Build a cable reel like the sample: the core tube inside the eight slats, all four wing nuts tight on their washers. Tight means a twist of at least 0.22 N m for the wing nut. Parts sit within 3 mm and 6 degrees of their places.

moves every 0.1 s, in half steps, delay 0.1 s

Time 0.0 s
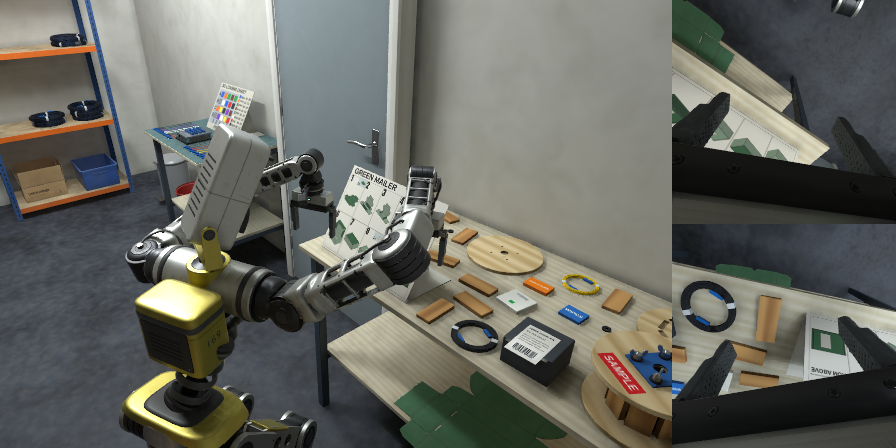C526 R549650515500600500411500545110e530606447 L481655563500600500411500545110e418631578

hold
R500498500 L500498500
R500490500e500490500 L500490500e500490500
R500478500e500478500 L500478500e500478500
R500468500e500466500 L500466500e500466500
R500460500e500460500 L500458500e500460500
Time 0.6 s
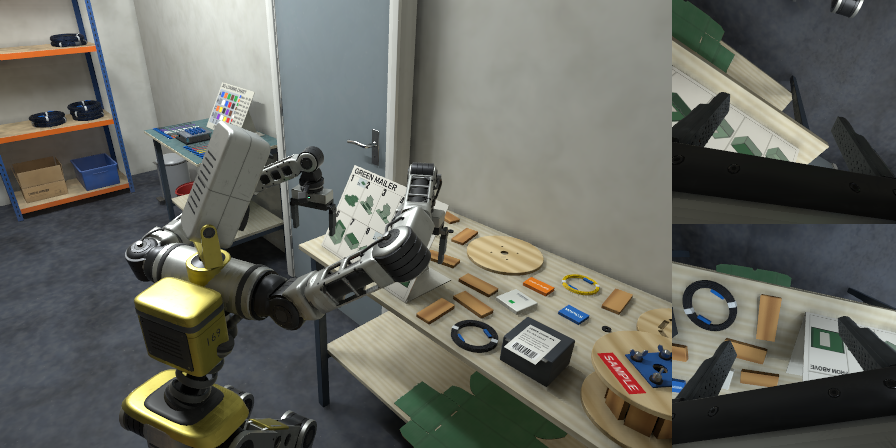C526 R549647515500600500411500545110e530604447 L481652563500600500411500545110e418629578

R500450500e499454502 L500450500e501454498
R500448500e499454502 L500450500e501452498
R500452500e499454502 L500452500e501452498
R500456500e500456500 L500456500e500456500
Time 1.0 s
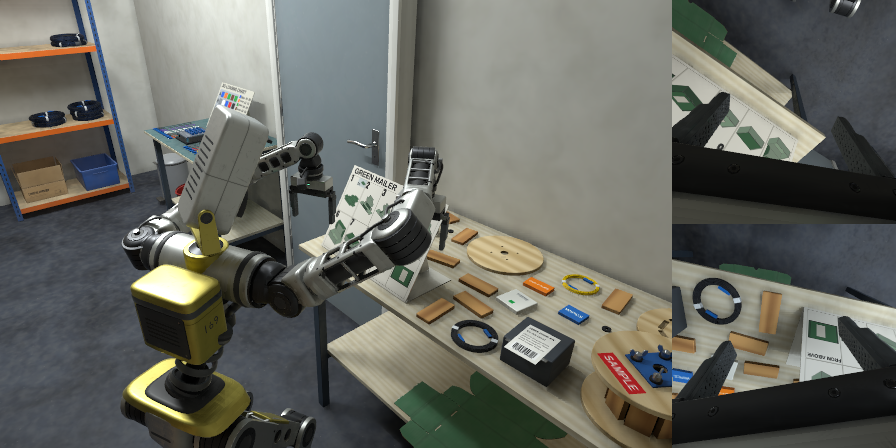C526 R549637515500600500411500545110e530594447 L481642563500600500411500545110e418619577

R500458500e500456500 L500458500e500458500
R500458500e500458500 L500458500e500458500
R500456500e500458500 L500456500e500458500
R500454500e500458500 L500456500e500456500
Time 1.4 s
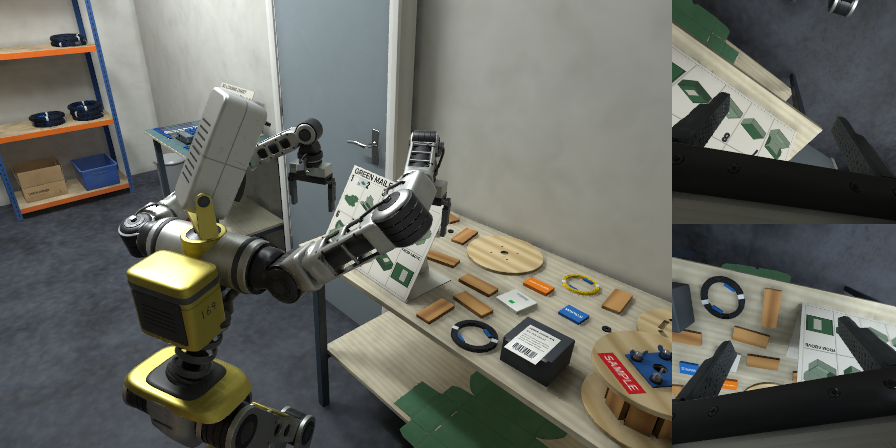C526 R549628515500600500411500545110e530585447 L481633563500600500411500545110e418609577

R500458500e500458500 L500460500e500458500
R500460500e500458500 L500460500e500458500
R500460500e500458500 L500458500e500458500
R500458500e500458500 L500458500e500458500
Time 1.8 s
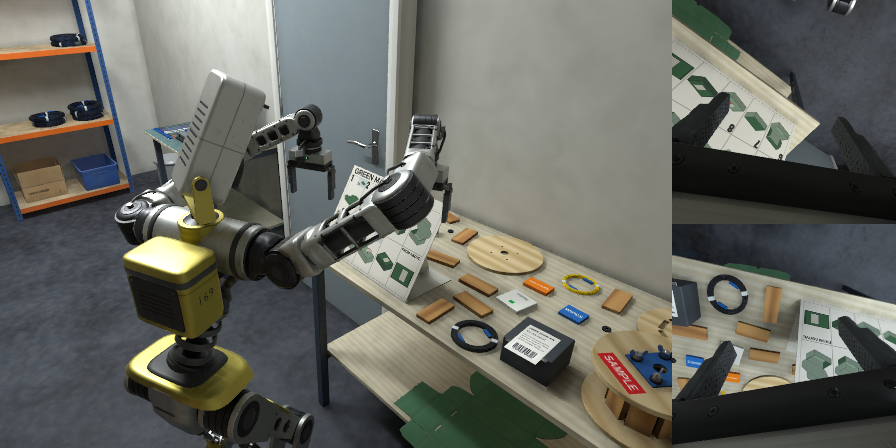C526 R549618515500600500411500545110e530576447 L481623563500600500411500545110e418600577

R500458500e500458500 L500458500e500460500
R500460500e500458500 L500460500e500460500
R500460500e500460500 L500460500e500460500
R500462500e500460500 L500462500e500460500
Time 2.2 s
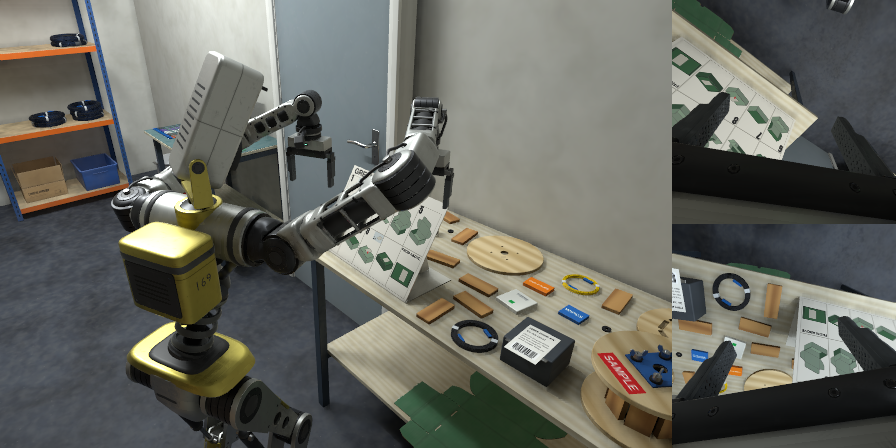C526 R549609515500600500411500545110e530567447 L481614563500600500411500545110e418591577

R500460500e500460500 L500460500e500460500
R500462500e500460500 L500462500e499460502
R500466500e503462499 L500466500e499462502
R500474500e504466498 L500474500e498468503
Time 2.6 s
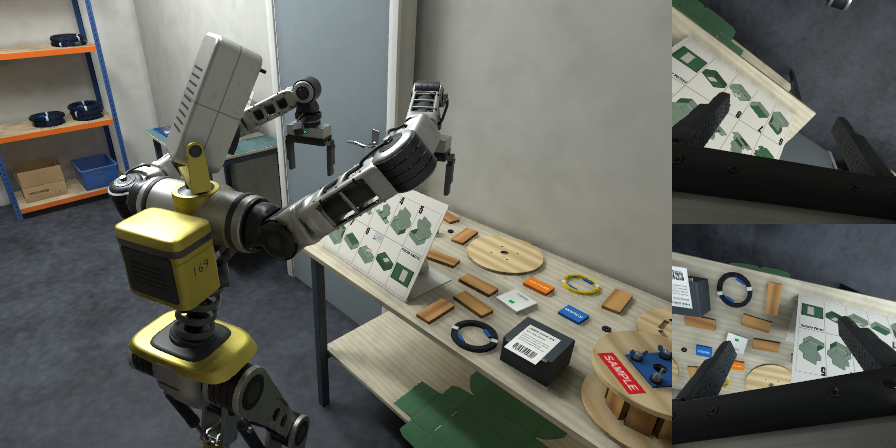C526 R549601515500600500411500545110e530558447 L481606563500600500411500545110e418583577

R500484500e503480499 L500484500
hold
hold
hold
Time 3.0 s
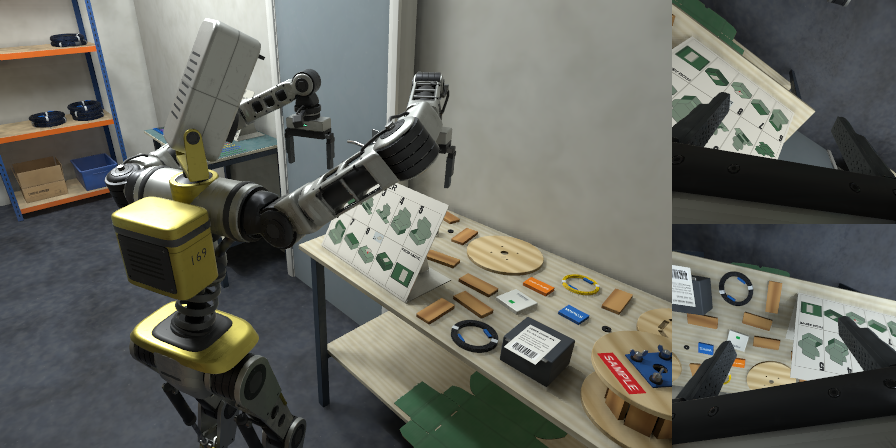C526 R549597515500600500411500545110e530554447 L481602563500600500411500545110e418578578

L500498500
hold
R500500500 B503500500
B513500500
B529500500
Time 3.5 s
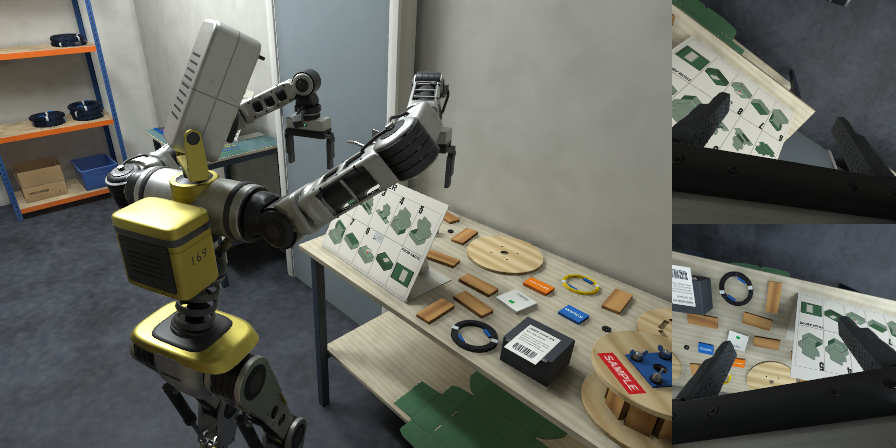C526 R549597515500600500411500545110e530554447 L481602563500600500411500545110e418578578

B543500500
B551500500
B552500499
B545500499
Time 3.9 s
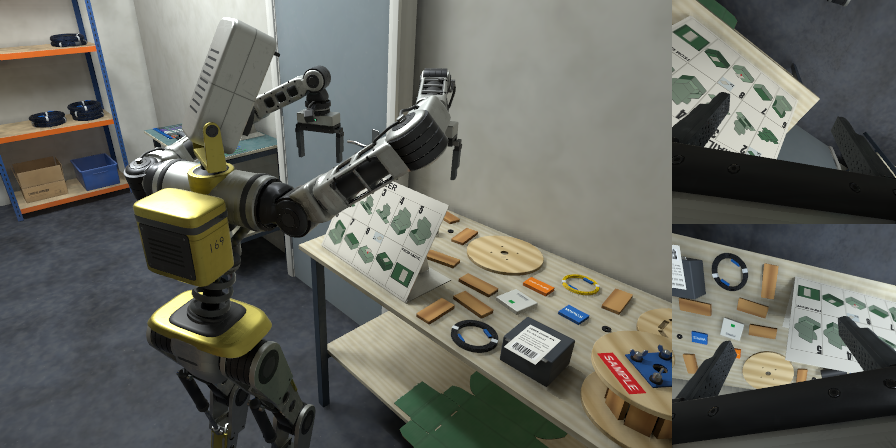C526 R557598530500600500411500545110e537554461 L489602578500600500411500545110e425578592

B531500500
B513500500
B502500497
B499500491
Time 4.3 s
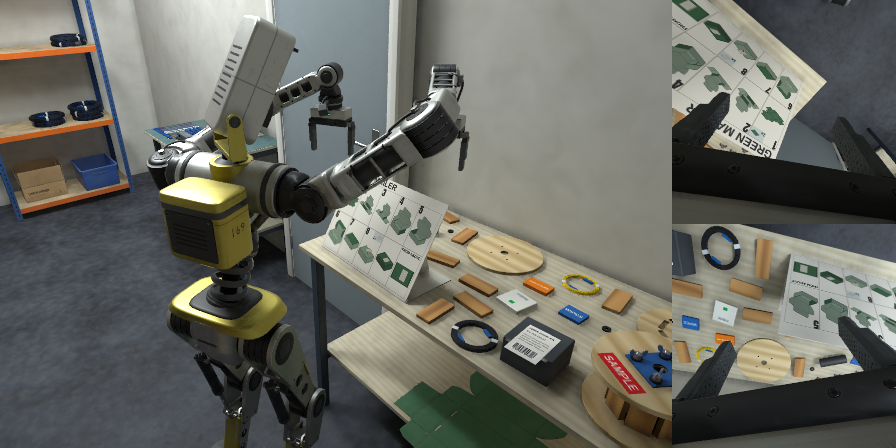C526 R564598543500600500411500545110e544554474 L496603591500600499411500545110e432578605

B501500484
B504500477
B506500470
R501500498 L501500498 B507500464
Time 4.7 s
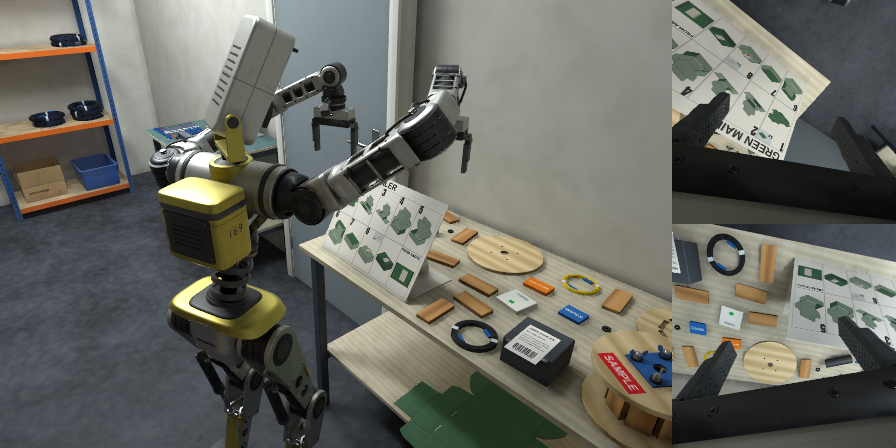C526 R565597537500600500413500549110e542554469 L499602588500600500413500549110e436578605

R501500498 B508500457
B509499451
B510499446
R501500498 B511499441
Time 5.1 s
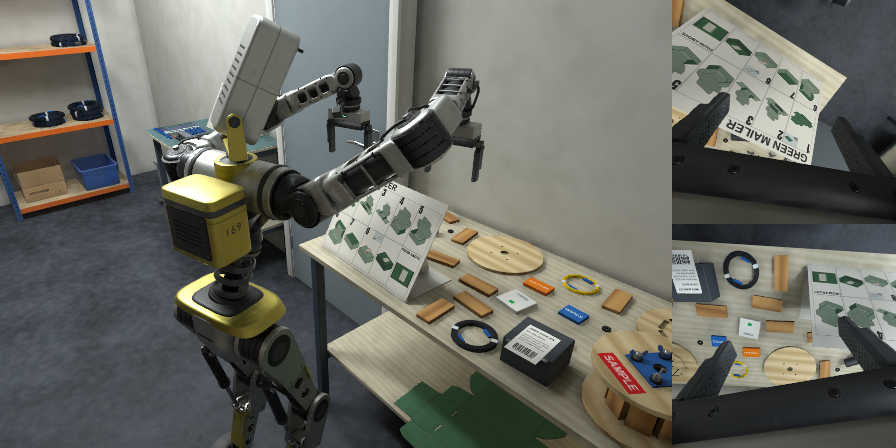C526 R569597523500600500420500560110e538554459 L510602581500600500420500560110e450578607

B511500435
B512500431
R498500499 B513499427
L501500498 B514499423
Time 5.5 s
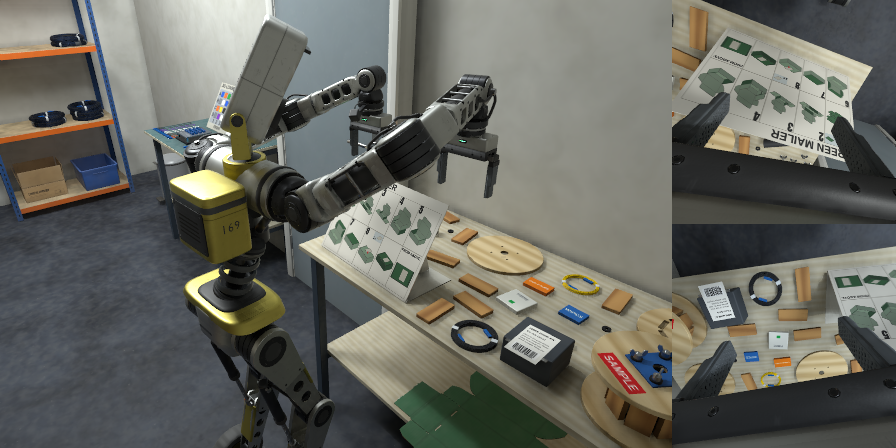C526 R571597501500600500432500574110e529554444 L525602570500600500432500574110e470578606

R501500498 B514499420
B514499418
B514499417
B515499416
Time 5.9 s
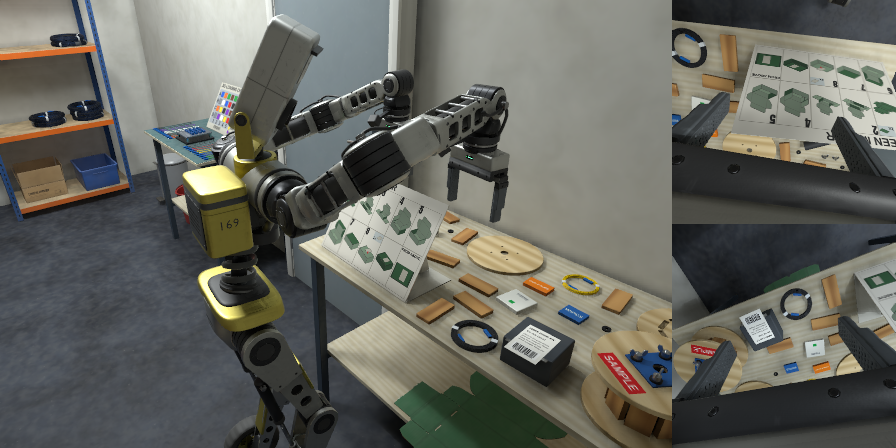C526 R569597474500600500452500588110e514554428 L539602551500600500452500588110e495578599

B515499415
B515498414
B515498415
B515499416
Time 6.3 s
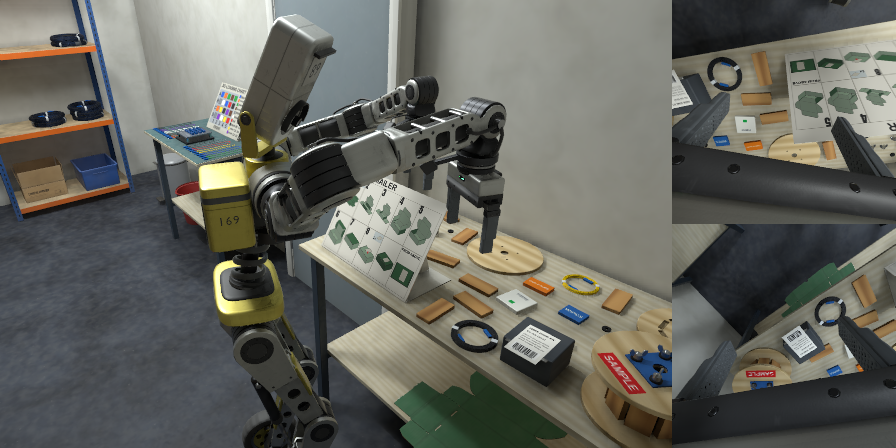C526 R559597446500600500475500597110e494554415 L550602528500600500475500597110e519578586

B514499418
B514499420
B514499423
B513499426
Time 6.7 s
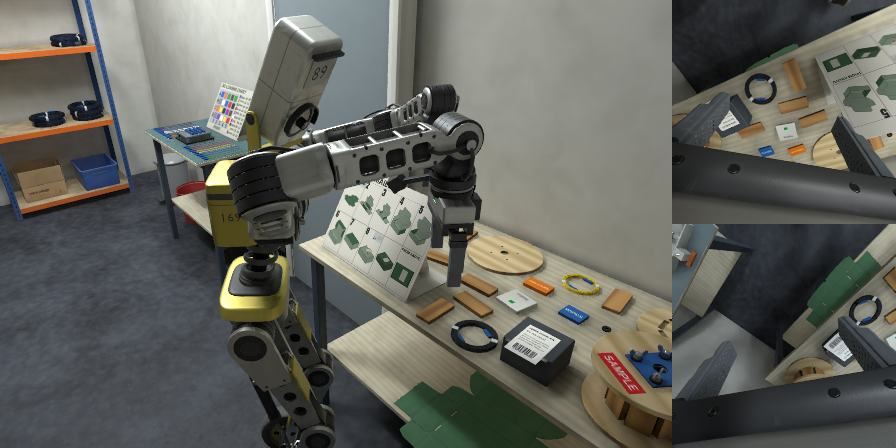C526 R542597422500600500500500600110e472554408 L554602504500600500500500600110e539578567

B512499430
B511500434
B511500439
B510500444
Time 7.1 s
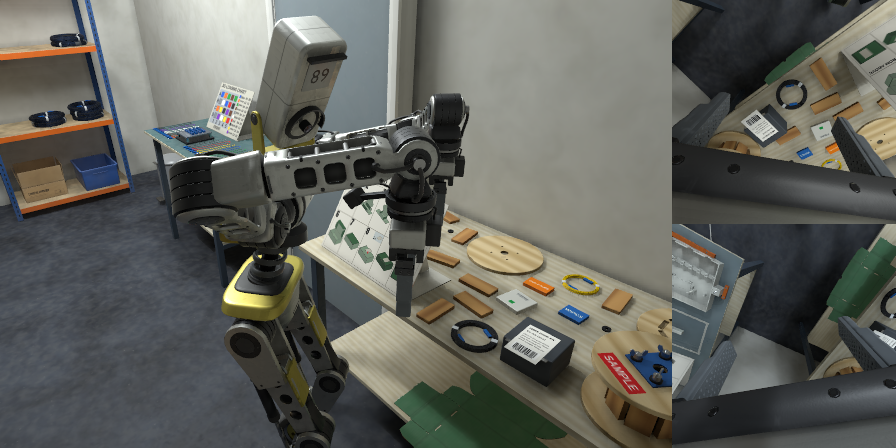C526 R524597405500600500521500598110e453554407 L553602483500600500521500598110e551578548

R502500501 L502500501 B509499450
B507499456
B506500462
B506500468
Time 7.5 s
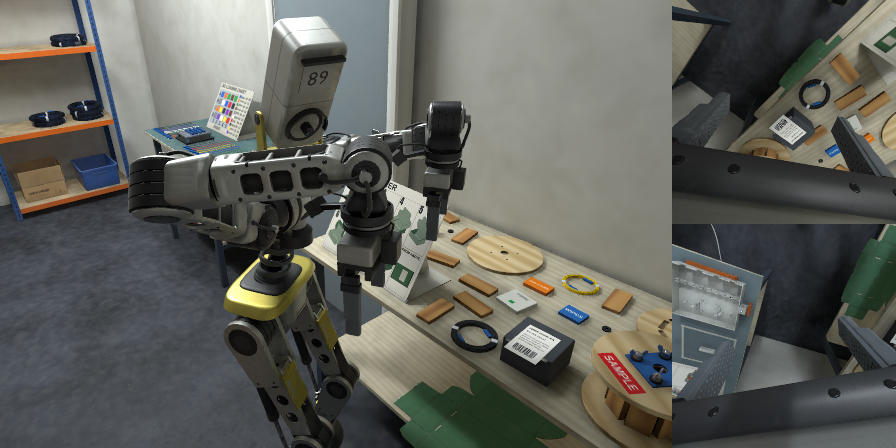C526 R509597396500600500536500593110e439554408 L550602468500600500536500593110e558578533

R502500501 B505500475
L502500501 B503500483
R502500501 B502500490
hold
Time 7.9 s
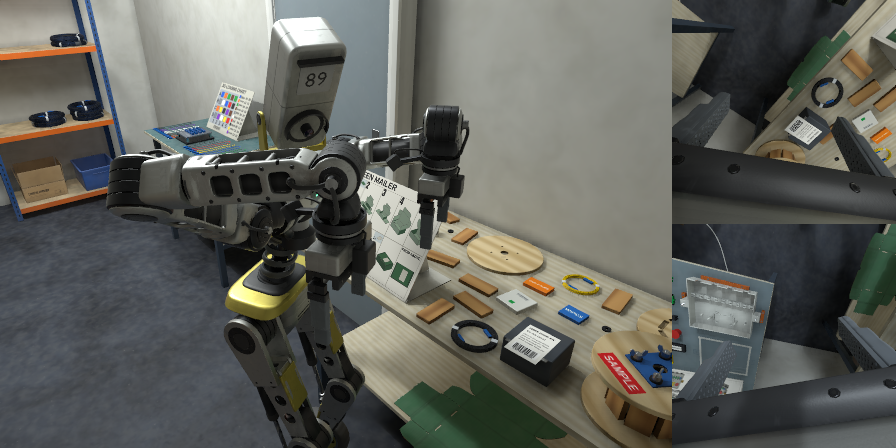C526 R501598392500600500543500590110e432554410 L547602461500600500543500590110e560578525

hold
hold
hold
L507500504500498500500
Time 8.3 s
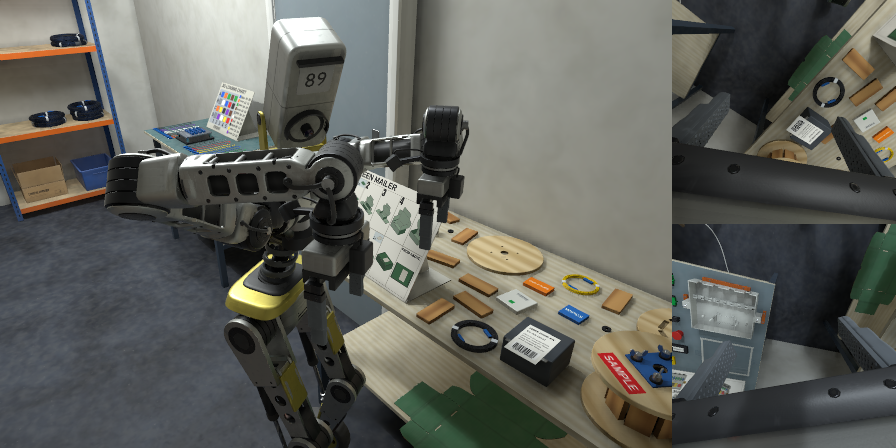C526 R501597392500600500544500590110e432554410 L547602461500600500543500590110e561578524

L517502511500496500500e508492517
L532504521500492500500e515486531
L543504525500488500497e519482541
L553508532500486500500e519480548
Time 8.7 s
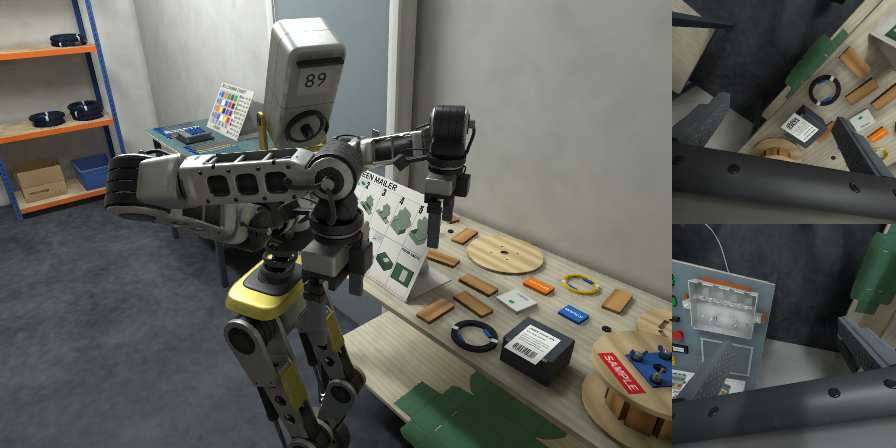C526 R501597392500600500544500590110e432554410 L552603464500600500539500592109e562577528

L562510537500484500500e517476554
L565508540500484500500e516476556
L562508540500484500496e513474554
L562510540500484500500e508474550
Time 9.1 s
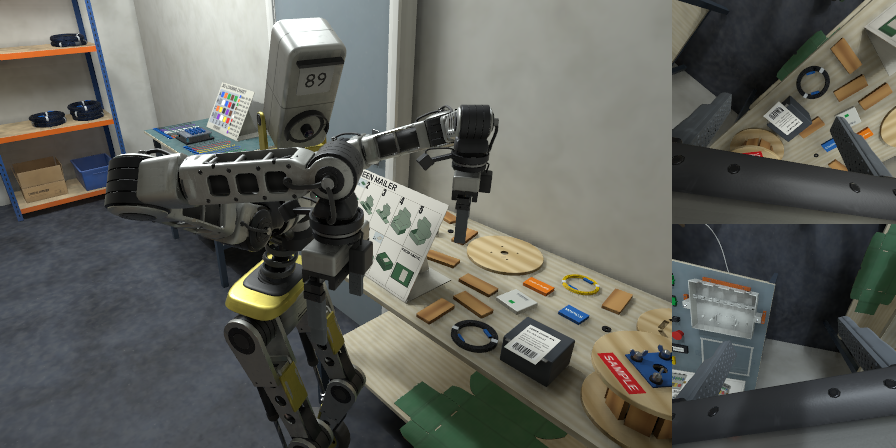C526 R501597392500600500544500590110e432554410 L565605471500600500529500596103e566572539

L565510540500482500500e507484545
L565508540500482500500
L565508540500482500497
L561510542500484500500
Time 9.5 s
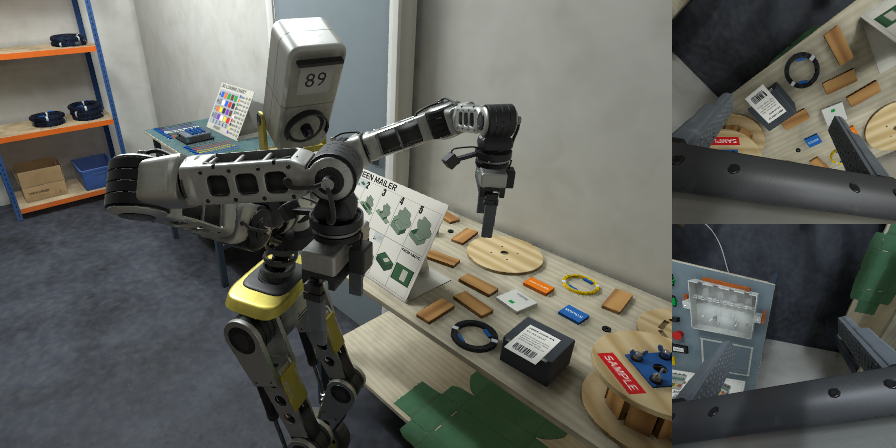C526 R501597392500600500544500590110e432554410 L579607480500600500516500599100e568569548

L557512544500484500500
L551512550500482500500
L548512555501482498497
L543512559501482498507e506504549
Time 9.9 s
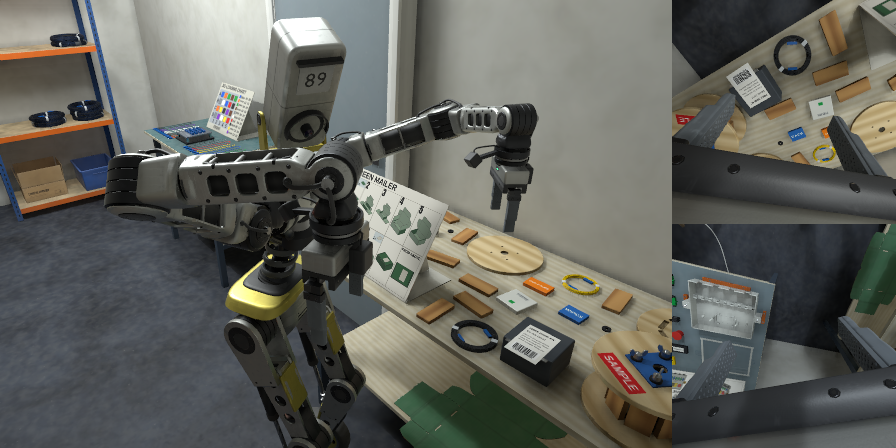C526 R501597392500600500544500590110e432554410 L591609490500600500503500600097e571572556

L539512561500482500500e503504550
L537510564500482500500e502506552
L538512567500480500496
L538512567500480500500
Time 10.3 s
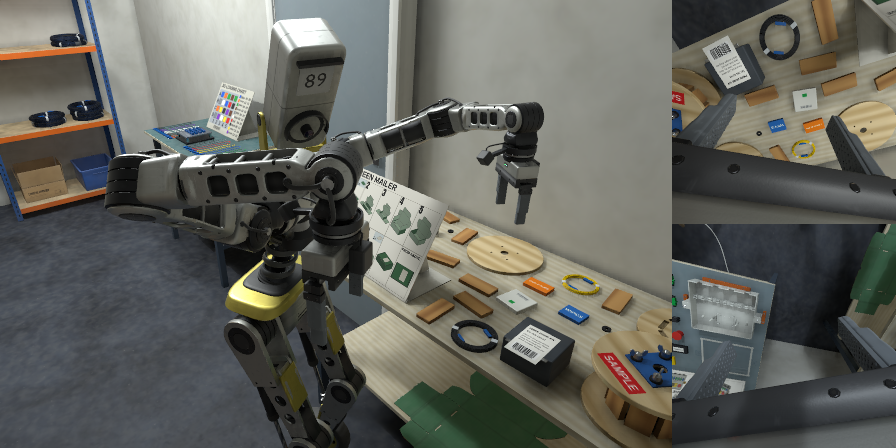C526 R501597392500600500544500590110e432554410 L599612503500600500489500599097e572573567

L538514567502482501500
L539510565502482501500
L538510563500482500500
L534510558500484500500
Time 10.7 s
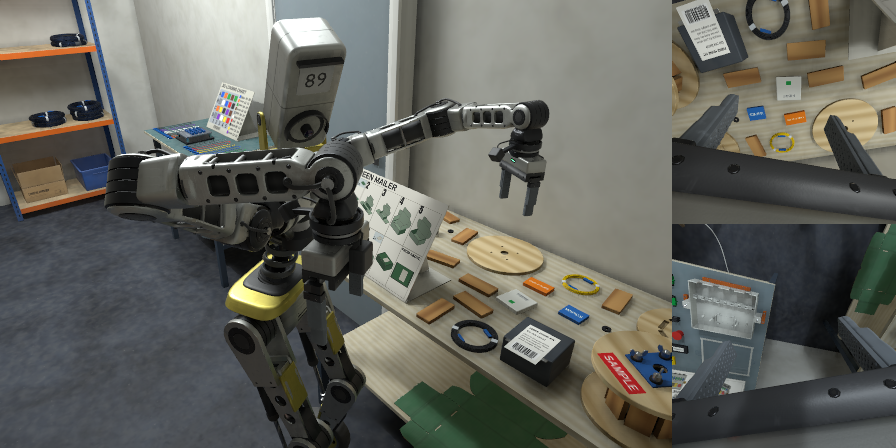C526 R501597392500600500544500590110e432554410 L608614518499600500475500597093e572576577

L529508547501486498503
L520504532501490498500e496498517
L511502519500492500495e496496509
L505500508e500498504
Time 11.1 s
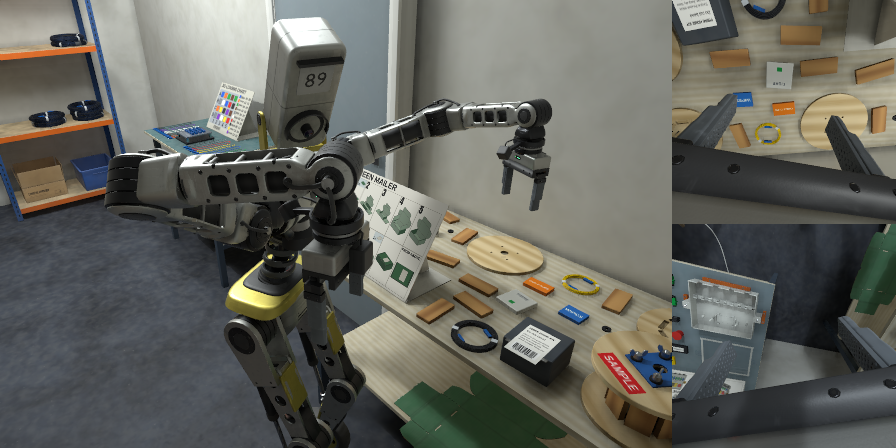C526 R501597392500600500544500590110e432554410 L613616527500600500467500594096e572578583

hold
L500500500
hold
hold
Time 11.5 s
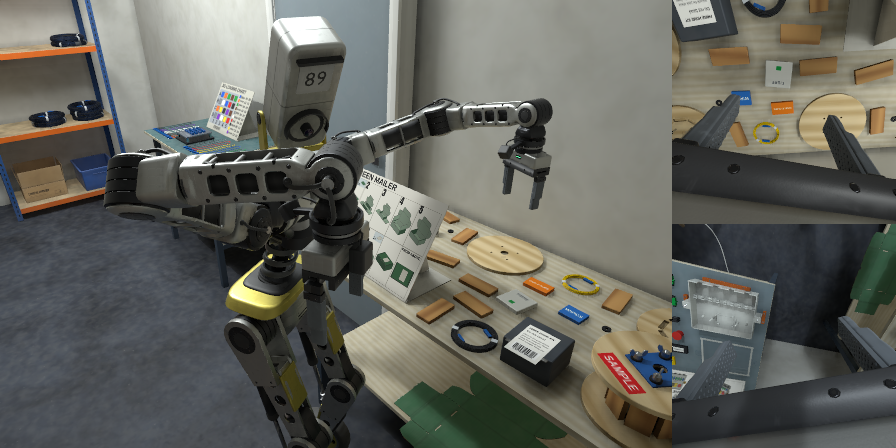C526 R501597392500600500544500590110e432554410 L613616527500600500465500594090e571578584

hold
L502502508500498500500
L503504521500494500500
L507510538501490498500
L508514550501486498503
L509516563501480498500
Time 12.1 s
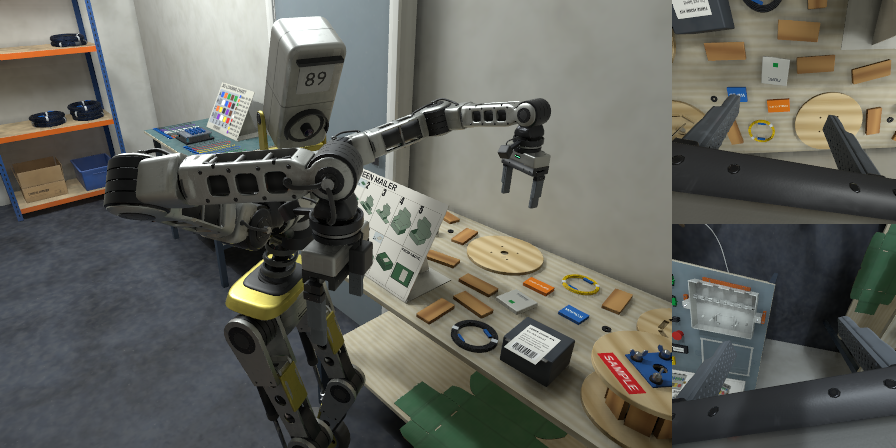C526 R501597392500600500544500590110e432554410 L614617531500600500462500592090e571578587

L511516571501478498495
L511516576503478499500
L511514576503478499500
L512516574501476498500e479506544
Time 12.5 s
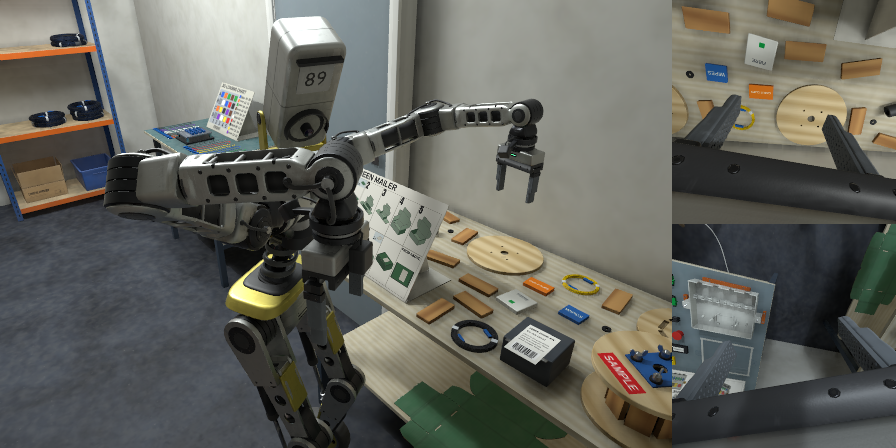C526 R501597392500600500544500590110e432554410 L616620546501600501448500585088e568582597

L513516575501476498500
L512516574501478498500
L512518574501478498497
L512518574501476498500
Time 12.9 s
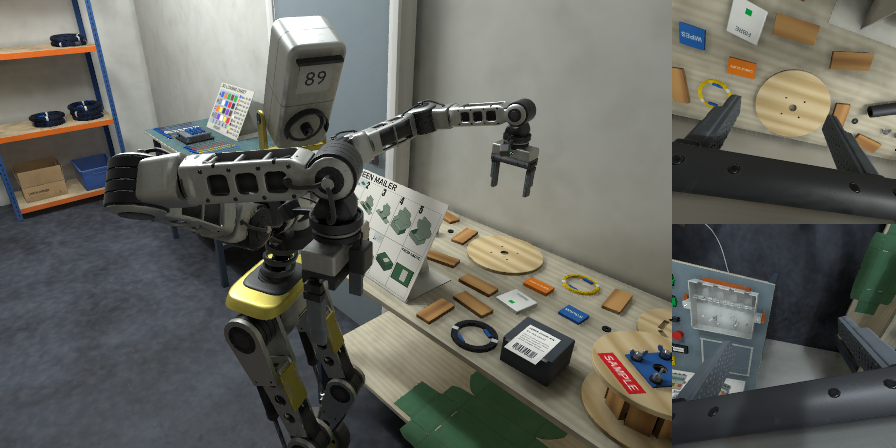C526 R501597392500600500544500590110e432553410 L619624562502600502434500575088e563584606

L511518576503476499500
L506518575504476498500
L501520572504476498500
L497520572504474498500
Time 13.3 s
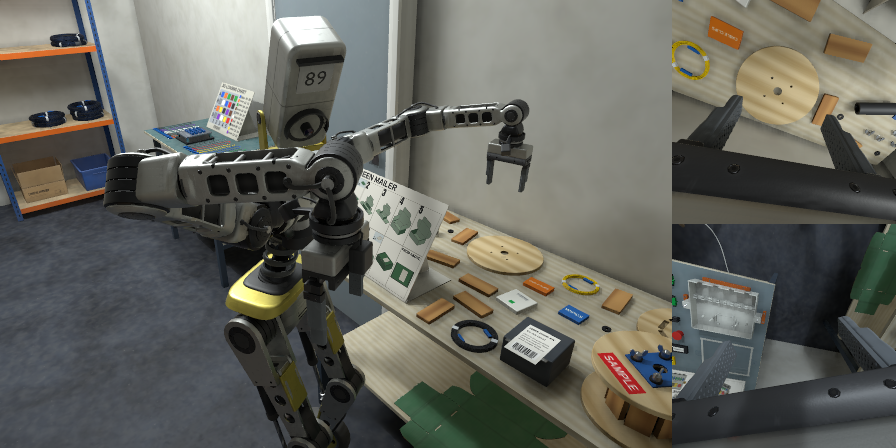C526 R501597392500600500544500590110e432553410 L621628578503600504422500562085e559587613

L492520571504472498496
L488520571504470498500
L486520570506468499500
L485522567506468499500
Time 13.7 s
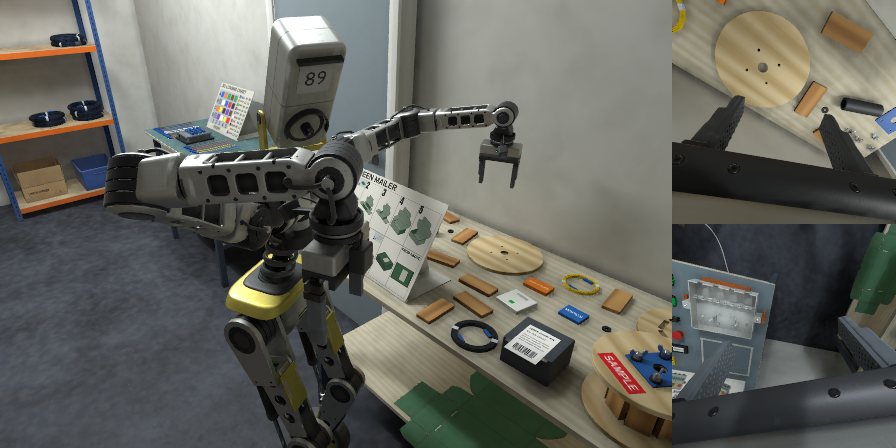C526 R501597392500600500544500590110e432553410 L620632594503600507411500545081e553590619

L485524567506470499497
L485524567506470499500
L485524567506470499500
L484524568506470499500
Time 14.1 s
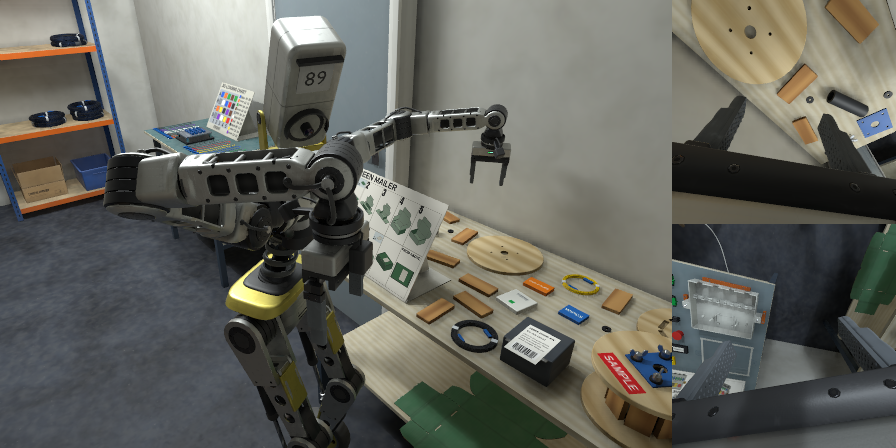C526 R501597392500600500544500590110e432553410 L617637608502599512403499523078e548593625

L484524568506470499496
L485524567506470499500
L487528565507470500500
L486532562507468500500
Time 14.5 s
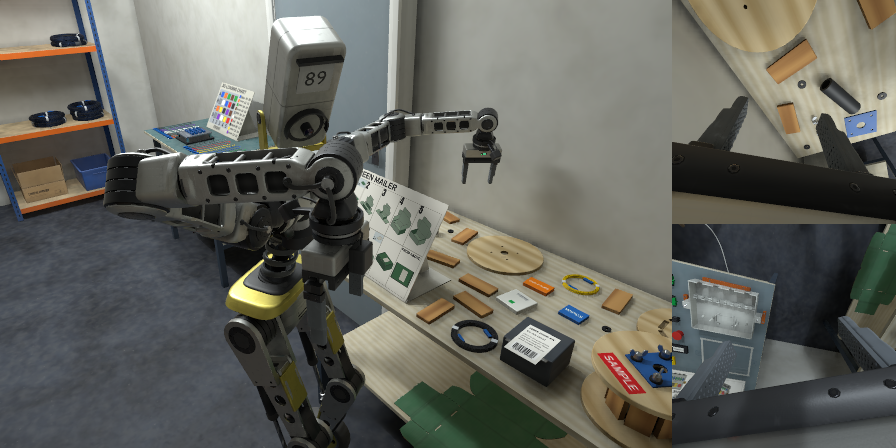C526 R501597392500600500544500590110e432553410 L613642623500599516400499501074e543596628

L484534558507470500500
L483536556506470502500
L484534554506470502496
L487530546504474500500
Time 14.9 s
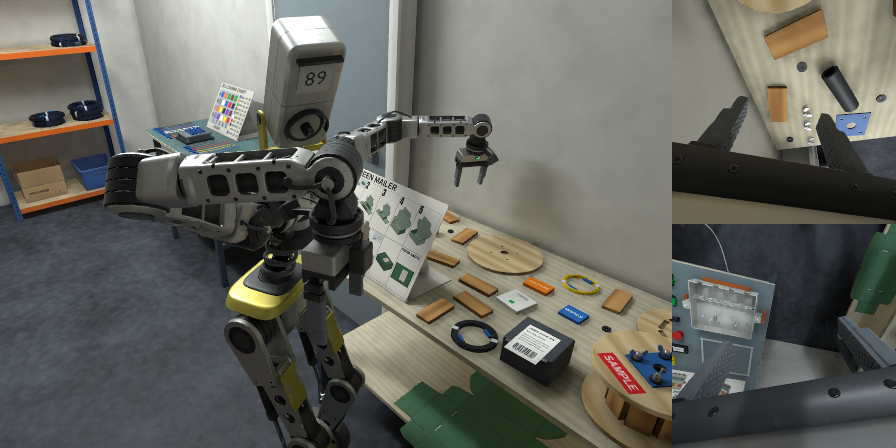C526 R501597392500600500544500590110e432553410 L610649636495598520403499478074e541597630

L488526540504478500500
L492520528504484500500
L496512517503490499500
L497506508500494500500
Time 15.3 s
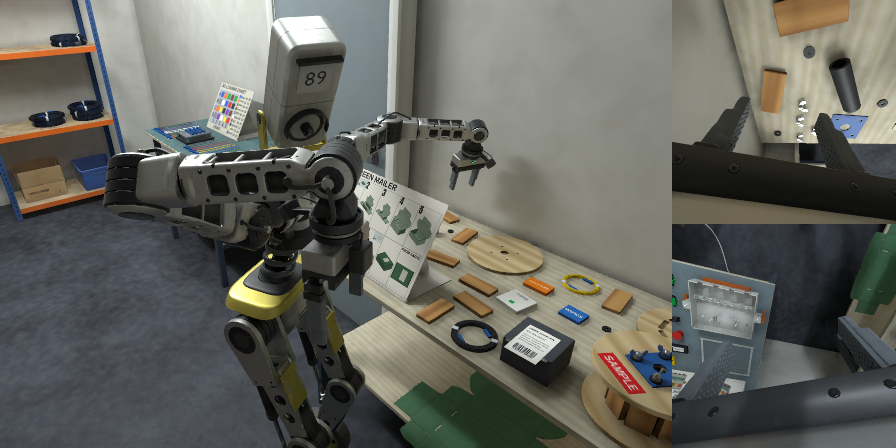C526 R501597392500600500544500590110e432553410 L608655645491597522408500461070e541597630

L498502503500498500500
hold
hold
hold
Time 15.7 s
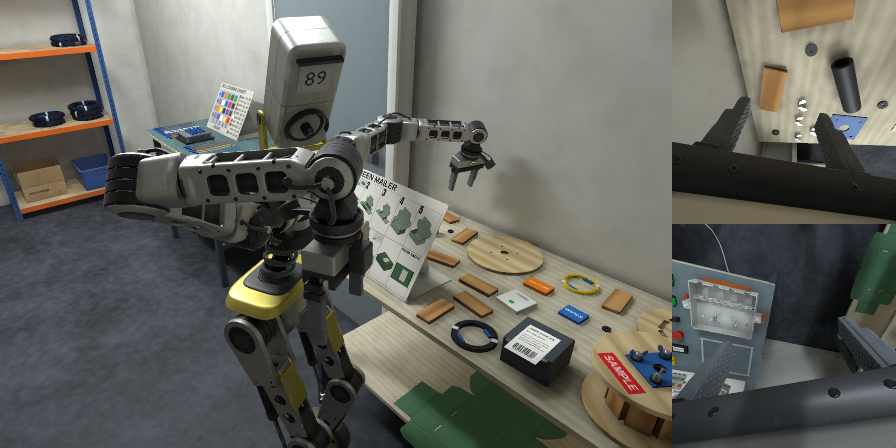C526 R501597392500600500544500590110e432553410 L607656646490597522409500459070e541598630

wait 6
Le501496498
hold
hold
hold
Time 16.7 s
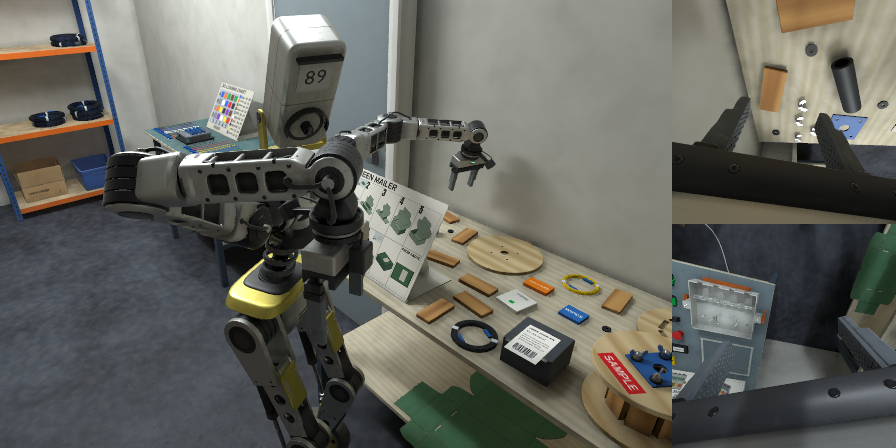C526 R501597392500600500544500590110e432553410 L607656646490597522409500459070e541597630

hold
L501506503
L501512506500500500503
L501524510
L499534516498498499494
